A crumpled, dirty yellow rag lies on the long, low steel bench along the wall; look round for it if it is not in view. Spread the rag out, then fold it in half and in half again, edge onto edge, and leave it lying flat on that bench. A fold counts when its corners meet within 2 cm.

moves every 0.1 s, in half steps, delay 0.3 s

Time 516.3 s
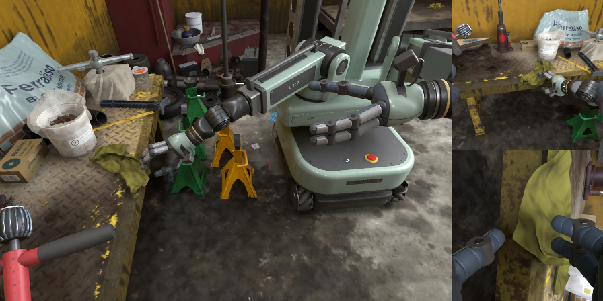C543 R437645390418546466457411483044t500469646i512530647m488530647e507613425 L536566348404518520520500598126t500575645i512426647m488426647e604562358

hold
hold
hold
R500498500
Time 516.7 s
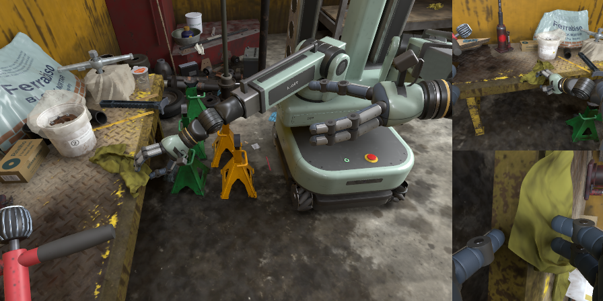C543 R432646389418546466457411483044t500469646i512530647m488530647e503614424 L536566348404518520520500598126t500575645i512426647m488426647e604562358

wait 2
R502490501t500505500i500494500m500495500
R501480503
R502474504t500505500m500495500
R502472504t500505500i500494500m500495500
R503474502t500505500i500494500m500495500
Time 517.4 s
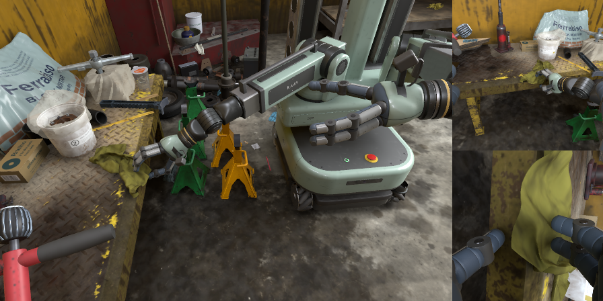C543 R432645389418546466457411483042t500470646i512529647m488529647e502614424 L536566348404518520520500598126t500575645i512426647m488426647e604562358

R503476502t500505500i500494500m500495500
R504480500t500505500i500494500m500495500
R504482500t500505500i500494500m500495500
R504486500t500505500i500494500m500495500
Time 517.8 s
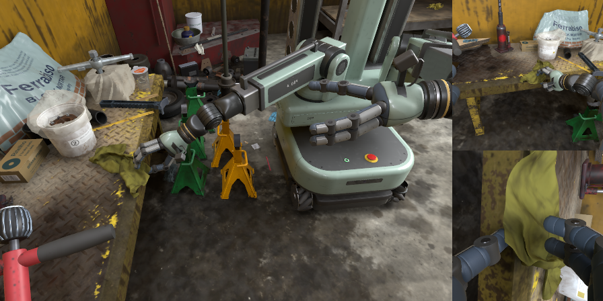C543 R432641390418546466457411483029t500477646i512522647m488523647e503611425 L536566348404518520520500598126t500575645i512426647m488426647e604562358

R503488502t500505500i500494500m500495500
R503494502t500505500i500494500m500495500
R503496502t500505500i500494500m500495500
R504500500t500505500i500494500m500495500
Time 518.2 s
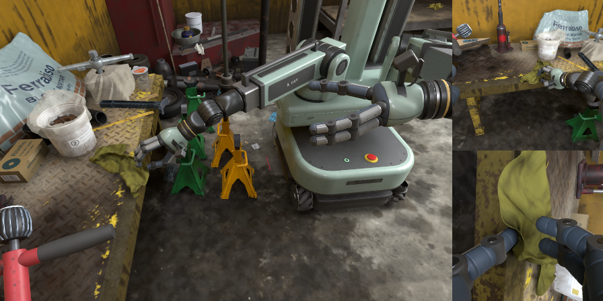C543 R432639390418546466457411483017t500483646i512515647m488517647e503609425 L536566348404518520520500598126t500575645i512426647m488426647e604562358

R506500501t500505500i500494500m500495500
R506502501t500505500i500494500m500495500
R503502502t500505500i500494500m500495500
R502502501t500506500i500495499m500494500
